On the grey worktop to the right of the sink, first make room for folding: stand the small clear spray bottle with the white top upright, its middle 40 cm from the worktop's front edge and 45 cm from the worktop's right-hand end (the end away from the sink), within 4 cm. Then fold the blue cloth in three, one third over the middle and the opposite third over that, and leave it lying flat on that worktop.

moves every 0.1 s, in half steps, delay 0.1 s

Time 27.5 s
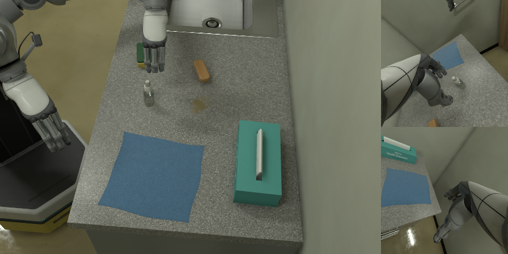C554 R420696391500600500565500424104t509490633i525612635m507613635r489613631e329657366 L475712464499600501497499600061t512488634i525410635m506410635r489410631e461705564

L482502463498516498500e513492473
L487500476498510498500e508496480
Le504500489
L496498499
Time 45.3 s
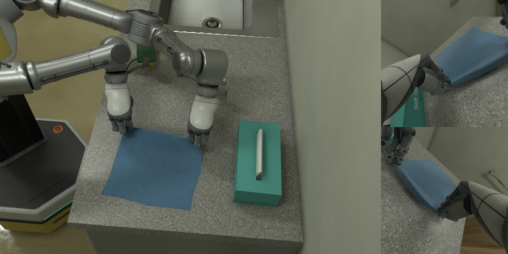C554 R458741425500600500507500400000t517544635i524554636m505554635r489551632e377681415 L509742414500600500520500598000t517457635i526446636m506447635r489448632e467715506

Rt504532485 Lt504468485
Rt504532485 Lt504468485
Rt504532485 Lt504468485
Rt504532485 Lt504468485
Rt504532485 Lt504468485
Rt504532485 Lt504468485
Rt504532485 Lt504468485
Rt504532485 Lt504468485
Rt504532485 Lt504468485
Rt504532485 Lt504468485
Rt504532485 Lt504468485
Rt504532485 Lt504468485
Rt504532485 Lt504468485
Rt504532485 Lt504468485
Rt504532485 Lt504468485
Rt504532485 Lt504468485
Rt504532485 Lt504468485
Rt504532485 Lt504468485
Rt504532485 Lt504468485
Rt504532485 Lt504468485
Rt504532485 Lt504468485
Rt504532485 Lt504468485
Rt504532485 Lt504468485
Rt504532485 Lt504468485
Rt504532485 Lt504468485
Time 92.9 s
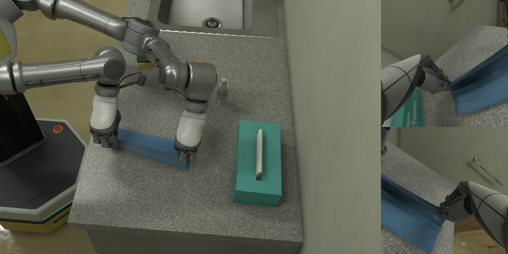C554 R450737408500600500479500402000t517542635i526553635m508554637r489551631e373671408 L500737398500600500521500598000t517458636i524447635m509446636r489448632e464713492

Rt504532485e502536491 Lt505463483
Rt504532485e503534493 Lt505463483
R498504509500498500500t504532485e507532503 L500500510t505463483
R503512532498494500500t504532485e512526520 L505508534500502500500t505463483
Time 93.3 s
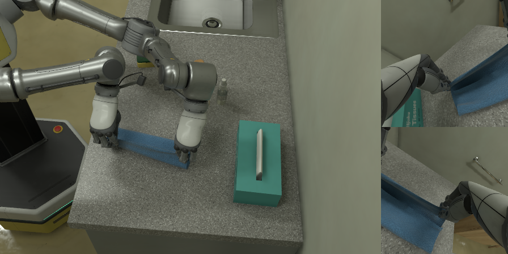C554 R450737408500600500479500402000t517542635i526553635m508554637r489551631e373677406 L500738398500600500521500598000t517458636i524447635m509446636r489448632e464713492

R508522554498490500500t504532485e515524532 L508516554500504500500t505463483
R512528563500488500500t504532485 L509520561500506500500t505463483
R510524555500488500500t504532485 L508518556500506500500t505463483
R505514540500488500500t504532485 L505512542500506500500t505463483
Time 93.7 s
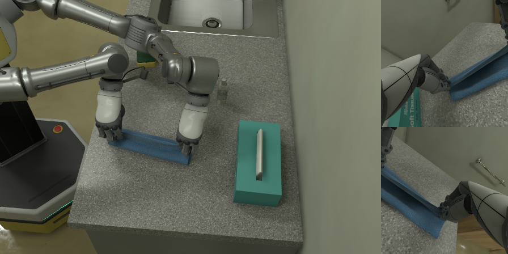C554 R452742420500600500486500401000t517542635i526553635m508554637r489551631e376682413 L502741409500600500524500597000t517458636i525447635m509446636r489448632e466717503

R501506524500490500500t504532485 L500504527t505463483
R498502511500494500500t504532485 L498498511502502500500t505463483
Rt504532485 Lt505463483
R496498501t504532485 Lt505463483
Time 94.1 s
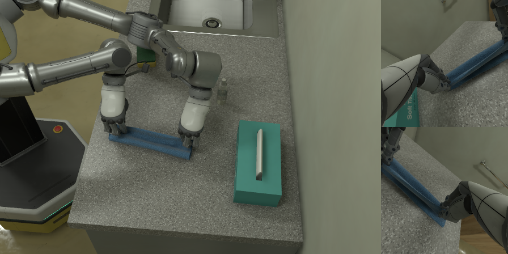C554 R453744424499600499492499400000t517542635i526552635m508554637r489551631e377682415 L503743413500600500526500596000t517458636i524447635m509446636r489448632e466718506

Rt504532485 Lt505463483
Rt504532485 L497498503t505463483
Rt504532485 Lt505463483
Rt504532485 Lt505463483
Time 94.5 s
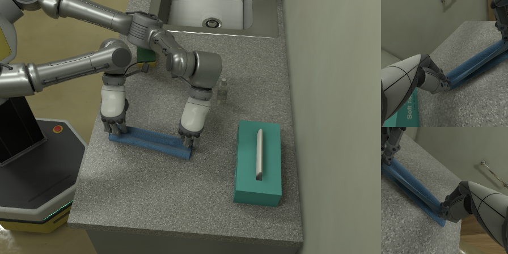C554 R453744424499600500492500400000t517542635i526552635m508554637r489551631e377682415 L503743414500600500526500596000t517458636i524447635m509446636r489448632e466718506

Rt504532485 Lt505463483
Rt504532485 Lt505463483
Rt504532485 Lt505463483
Rt504532485 Lt505463483
Rt504532485 Lt505463483
Rt504532485 Lt505463483
Rt504532485 Lt505463483
Rt504532485 Lt505463483
Rt504532485 Lt505463483
Rt504532485 Lt505463483
Rt504532485 Lt505463483
Rt504532485 Lt505463483
Rt504532485 Lt505463483
Rt504532485 Lt505463483
Rt504532485 Lt505463483
Rt504532485 Lt505463483
Rt504532485 Lt505463483
Rt504532485 Lt505463483
Rt504532485 Lt505463483
Rt504532485 Lt505463483
Rt504532485 Lt505463483
Rt504532485 Lt505463483
Rt504532485 Lt505463483
Rt504532485 Lt505463483
Rt504532485 Lt505463483
Rt504532485 Lt505463483
Rt504532485 Lt505463483
Rt504532485 Lt505463483
Rt504532485 Lt505463483
Rt504532485 Lt505463483
Rt504532485 Lt505463483
Rt504532485 Lt505463483
Rt504532485 Lt505463483
Rt504532485 Lt505463483
Rt504532485 Lt505463483
Rt504532485 Lt505463483
Rt504532485 Lt505463483
R496494501t504532485 L496494499t505463483
R496484499t504532485e499490504 L495484497t505463483
R493474497t504532485e499476504 L495472495t505463483
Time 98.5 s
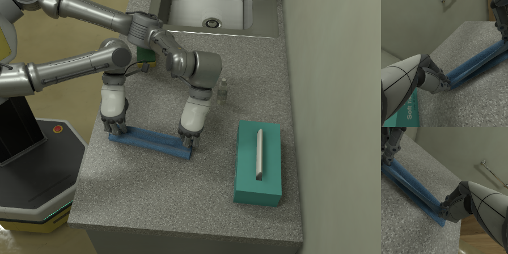C554 R453743424499600500492500400000t517542635i526553635m508554637r489551631e377682415 L503742413500600500526500596000t517458636i524447635m509446636r489448632e466718506

R492466491t504532485e494464501 L494464489t505463483
R491464486t504532485e494464499 L490462482t505463483
R489468476t504532485e492468493 L486466472t505463483
R487476470t504532485e489472488 L486472464t505463483
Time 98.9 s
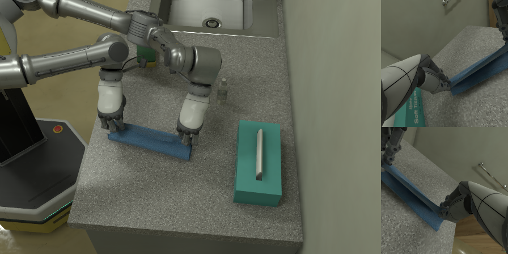C554 R452736422500600499492499400000t517542635i526553635m508554637r489551631e376675414 L502735410500600500526500596000t517458636i524447635m509446636r489448632e467714503

R486488462t504532485 L484486456t505463483
R483498459t504532485 L482500455t505463483
R483508461t504532485 L483510459t505463483
R487512468t504532485 L484516465t505463483
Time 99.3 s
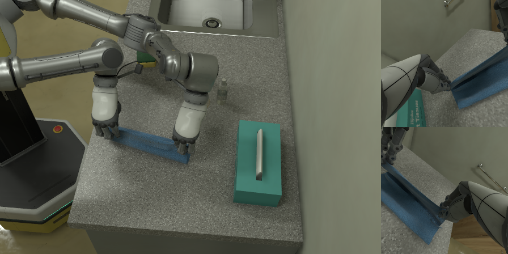C554 R450735413499600500492500400000t517542635i526552635m508554637r489551631e373670408 L499734401500600501527499596000t517458636i524447635m509446636r489448632e465711495

R489514478t504532485 L489516476t505463483
R491510486t504532485 L493510487498500498500t505463483
R495504495t504532485 L495504495t505463483
Rt504532485 Lt505463483
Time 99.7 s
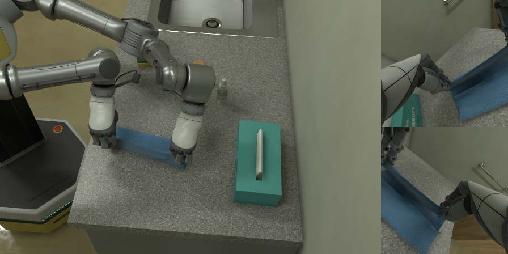C554 R448738409499600500492500400000t517542635i526553635m508554637r489551631e371671404 L498737396500600500527500596000t517458636i525447635m509446636r489448632e463713490

R496498501t504532485 Lt505463483
Rt504532485 Lt505463483
Rt504532485 Lt505463483
Rt504532485 Lt505463483
Rt504532485 L496498501t505463483
R496498501t504532485 L496498499t505463483
Rt504532485 Lt505463483
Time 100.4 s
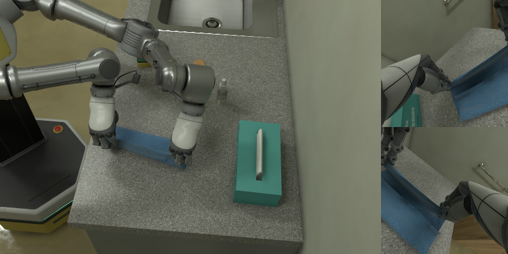C554 R448738409499600500492500400000t517542635i526552635m508554637r489551631e371671404 L497737396500600500527500596000t517458636i524447635m509446636r489448632e463713490

Rt504532485 Lt505463483
Rt504532485 Lt505463483
Rt504532485 Lt505463483
Rt504532485 Lt505463483
Rt504532485 Lt505463483
Rt504532485 Lt505463483
Rt504532485 Lt505463483
Rt504532485 Lt505463483
Rt504532485 Lt505463483
Rt504532485 Lt505463483
Rt504532485 Lt505463483
Rt504532485 Lt505463483
Rt504532485 Lt505463483
Rt504532485 Lt505463483
Rt504532485 Lt505463483
Rt504532485 Lt505463483
Rt504532485 Lt505463483
Rt504532485 Lt505463483
Rt504532485 Lt505463483
Rt504532485 Lt505463483
Rt504532485 Lt505463483
Rt504532485 Lt505463483
Rt504532485 Lt505463483
Rt504532485 Lt505463483
Rt504532485 Lt505463483
Rt504532485 Lt505463483
Rt504532485 Lt505463483
Rt504532485 Lt505463483
Rt504532485 Lt505464483
Rt504532485 Lt505464483
Rt504532485 Lt505463483
Rt504532485 Lt505463483
Rt504532485 Lt505463483
Rt504532485 Lt505463483
Rt504532485 Lt505463483
Rt504532485 Lt505463483
Rt504532485 Lt505463483
Rt504532485 Lt505463483
Rt504532485 Lt505463483
Rt504532485 Lt505463483
Rt504532485 Lt505463483
Rt504532485 Lt505463483
Rt504532485 Lt505463483
Rt504532485 Lt505463483
Rt504532485 Lt505463483
Rt504532485 Lt505463483
Rt504532485 Lt505463483
Rt504532485 Lt505463483
Rt504532485 Lt505463483
Rt504532485 Lt505463483
Rt504532485 Lt505463483
Rt504532485 Lt505463483
Rt504532485 Lt505463483
Rt504532485 Lt505463483
Rt504532485 Lt505463483
Rt504532485 Lt505463483
Rt504532485 Lt505463483
Rt504532485 Lt505463483
Rt504532485 Lt505463483
Rt504532485 Lt505463483
Rt504532485 Lt505463483
Rt504532485 Lt505463483
Rt504532485 Lt505463483
Rt504532485 Lt505463483
Rt504532485 Lt505463483
Rt504532485 Lt505463483
Rt504532485 Lt505463483
Rt504532485 Lt505463483
Rt504532485 Lt505463483
Rt504532485 Lt505463483
Rt504532485 Lt505463483
Rt504532485 Lt505463483
Rt504532485 Lt505463483
Rt504532485 Lt505463483
Rt504532485 Lt505463483
Rt504532485 Lt505463483
Rt504532485 Lt505463483
Rt504532485 Lt505463483
Rt504532485 Lt505463483
Rt504532485 Lt505463483
Rt504532485 Lt505463483
Rt504532485 Lt505463483
Rt504532485 Lt505463483
Rt504532485 Lt505463483
Rt504532485 Lt505463483
Rt504532485 Lt505463483
Rt504532485 Lt505463483
Rt504532485 Lt505463483
Rt504532485 Lt505463483
Rt504532485 Lt505463483
Rt504532485 Lt505463483
Rt504532485 Lt505463483
Rt504532485 Lt505463483
Rt504532485 Lt505463483
Rt504532485 Lt505463483
Rt504532485 Lt505463483
Rt504532485 Lt505463483
Rt504532485 Lt505463483
Rt504532485 Lt505463483
Rt504532485 Lt505463483
Rt504532485 Lt505463483
Rt504532485 Lt505463483
Rt504532485 Lt505463483
Rt504532485 Lt505463483
Rt504532485 Lt505463483
Rt504532485 Lt505463483
Rt504532485 Lt505463483
Rt504532485 Lt505463483
Rt504532485 Lt505463483
Rt504532485 Lt505463483
Rt504532485 Lt505463483
Rt504532485 Lt505463483
R497498505t504532485 L499496506t505463483
R501500514t504532485 L502496518t505463483
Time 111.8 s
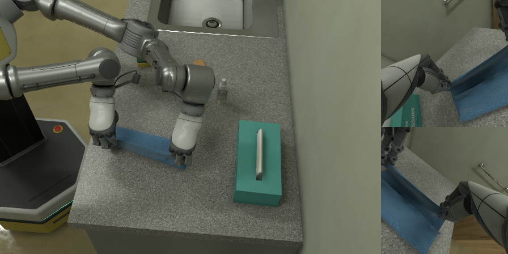C554 R448738409499600500492500400000t517542635i526553635m508554637r489551631e371671404 L497737395500600500527500596000t517458636i524447635m509447636r489448632e463713490

R503502524t504532485 L506498527t505463483
R506504529t504532485 L507504533t505463483
R506508529t504532485 L507508533t505463483
R504512526t504532485 L506512527t505463483
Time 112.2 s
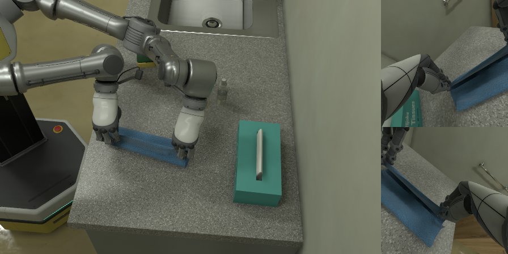C554 R450739415499600500492500400000t517542635i526553635m508554637r489551631e373673409 L499738402500600500527500596000t517458636i524447635m509447636r489448632e465715496

R500512518t504532485 L502510520t505463483
R498508511t504532485 L501508512t505463483
R497504505t504532485 L499504506t505463483
Rt504532485 Lt505463483
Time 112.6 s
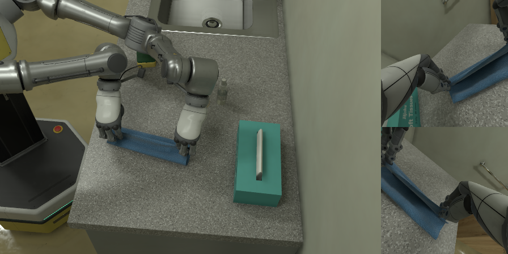C554 R451742417499600500492500400000t517542635i526553635m508554637r489551631e374674411 L500741405500600500527500596000t517458636i524447635m509447636r489448632e465716499

Rt504532485 Lt505463483
Rt504532485 Lt505463483
Rt504532485 Lt505463483
Rt504532485 Lt505463483
Rt504532485 Lt505463483
R496498501t504532485 Lt505463483
Rt504532485 Lt505463483
Rt503526488i495489495m498493495r500504501 Lt505463483
Rt500505496i499508501m499509498r500515502 Lt505463483
Rt497481500i501524501m499526501r500526501 Lt505463483
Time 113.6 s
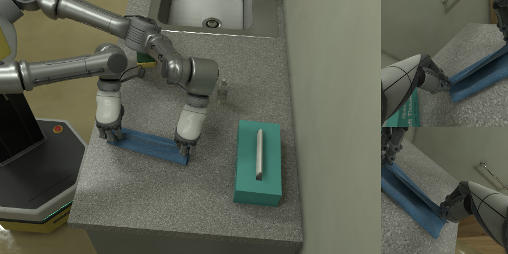C554 R451742417499600500492500400000t517543634i525554636m507555636r489554632e374674411 L500741405500600500527500596000t517458636i524447635m509447636r489448632e465717499

Rt496473501i501527500m500526500r500527500 Lt505463483
Rt496475501i499525499r500516499 Lt505463483
Rt498489500i499510499m500508499r500508499 Lt505463483
Rt500498499r500503499 Lt505463483
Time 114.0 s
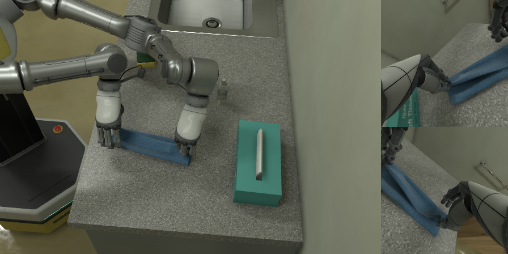C554 R451742417499600500492500400048t513518634i525584636m507582636r489582632e374674411 L501741405500600500527500596000t517458636i524447635m509447636r489448632e465716499

Lt505463483
Lt505463483
Lt505463483
Lt505463483
Lt505463483
Lt505463483
Lt505463483
Lt505463483
Re502516500 Lt505463483
Re503532495 Lt505463483
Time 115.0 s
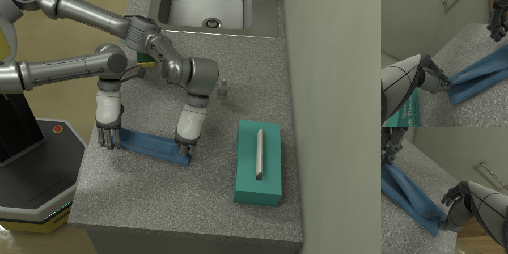C554 R451742417499600500492500400050t513518634i525584636m507584636r489584631e374674411 L500741405500600500527500596000t517458636i524447635m509447636r489448632e465717499

Re503536495 Lt505463483
Ri500499500m500499500e501536496 Lt505463483
R498496500t501504501i500496500m500495500r500496500 Lt505463483
R498492502502500498500t501507501i500492500m500492500r500493500 Lt505463483
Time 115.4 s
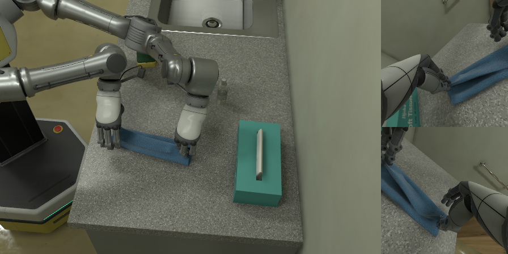C554 R451742417499600500492500400049t513518634i525584636m507584636r489584631e374681409 L501741405500600500527500596000t517458636i524447635m509447636r489448632e465717499

R498484502t502510501i500490500m500490500r500490500 Lt505463483
R498482500502502500500t502511500i500490500m500490500r500489500 Lt505463483
R500482500502502500500t502511500i500490500m500489500r500489500 Lt505463483
R500482500503502497500t502511500i500489500r500489500 Lt505463483
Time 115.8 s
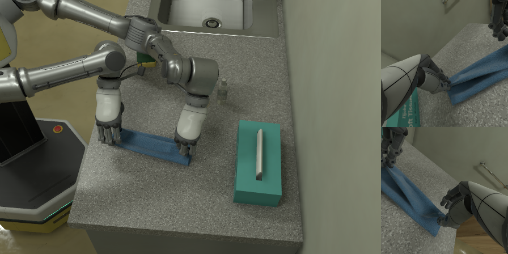C554 R452739418500600501491501400028t515528635i525573636m507573636r489574632e374680409 L500741405500600500527500596000t517458636i524447635m509447636r489448632e465717499

R504484499t501504500i500494500m500494500r500495500 Lt505463483
R507488496502500500500t501504500i500495500m500495500r500496500 Lt505463483
R511492496502500500500t501507498i499496499m500496499r500494500 Lt505463483
R513496495503502497500t500502499i500498499m500498499r500498500 Lt505463483
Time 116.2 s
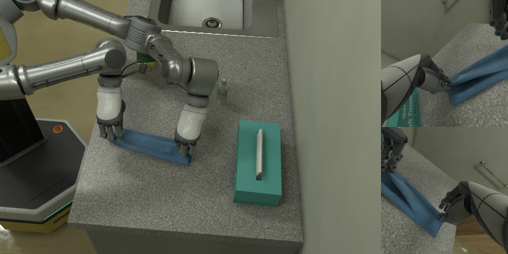C554 R453737417501600503491503400010t516537635i525563636m507564636r489564632e374678410 L500741405500600500527500596000t517458636i524447635m509447636r489448632e465717499

R511502496 Lt505463483
R509506494502502498500 Lt505463483
R509506494t500499501i500501501 Lt505463483
R509506496504500499500 Lt505463483
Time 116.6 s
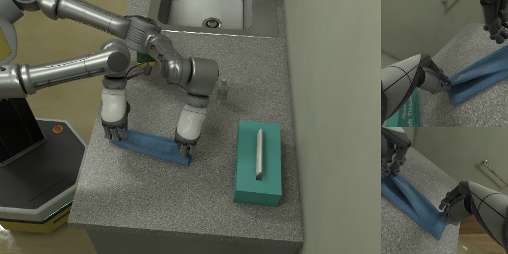C554 R457737416502600505489505401006t517539634i525561635m507561635r489562632e376680413 L501741405500600500527500596000t517458636i524447635m509447636r489448632e465717499

R507504496 Lt505463483
R503504497 Lt505463483
R500502500500502498500 Lt505463483
Lt505463483
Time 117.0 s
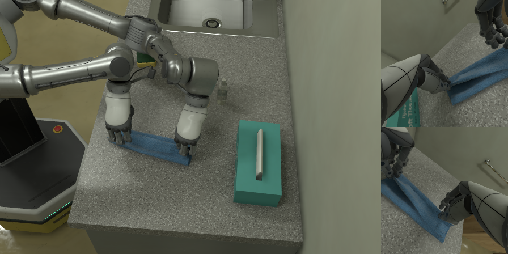C554 R459739415502600507489507401006t517539635i525562636m507561635r489562632e377680415 L501741405500600500527500596000t517458636i524447635m509447636r489448632e465717499

Lt505463483
Lt505463483
Lt505463483
R495504505498498500500 Lt505463483
R492514510496498501500 Lt505463483
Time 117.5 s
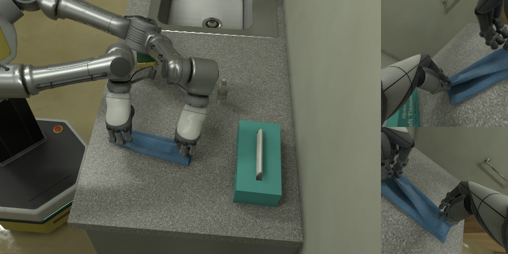C554 R459739415502600506488507401006t517539635i525562636m507561635r489562632e377681415 L500741405500600500527500596000t517458636i524447635m509447636r489448632e465717499

R490520512496500501500e508524510 Lt505463483
R492522510496500501500e508530510 Lt505463483
R493524506e506526509 Lt505463483
R495520503 Lt505463483
